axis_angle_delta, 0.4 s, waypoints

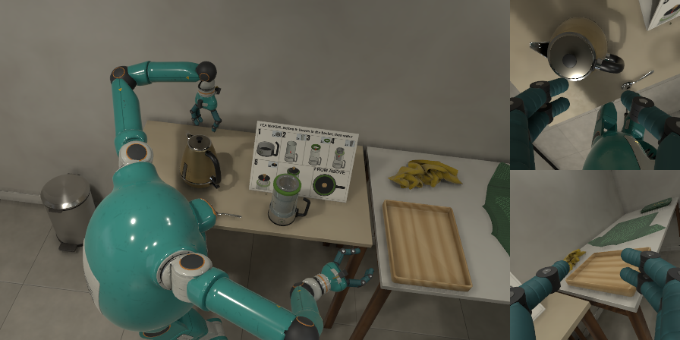R 555 -339 256, 100 5 2, 5 -94 -35, 55, tips 0 -36 145, 12 35 146, -12 35 146. L 336 385 329, -1 -1 -100, 46 -89 1, 55, tips 0 37 146, 12 -36 147, -12 -35 146. Base. Camera -191 -824 1469, 37 58 -72, 88 -47 7

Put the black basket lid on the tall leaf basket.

right position: 0.2 -0.1 0.0; rotation: 0.50 -0.61 0.62 0.1; gripper: 5.5; thumb: 0.0 0.0 0.0; index: 0.0 0.0 0.0; middle: 0.0 0.0 0.0
left position: 0.1 -0.1 0.0; rotation: 0.54 0.84 -0.07 0.1; gripper: 5.5; thumb: 0.0 0.0 0.0; index: 0.0 0.0 0.0; middle: 0.0 0.0 0.0
base: 10.3 -3.0 -8.7
